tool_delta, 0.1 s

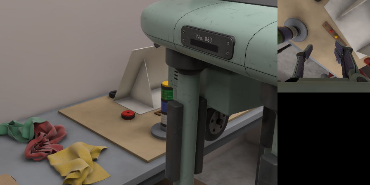R 137 431 1339, 0 100 -1, 5 1 100, 68. Base. Camera 613, -1 35 94, 100 2 0

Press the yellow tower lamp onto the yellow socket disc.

R499535538499500500500 B500500500
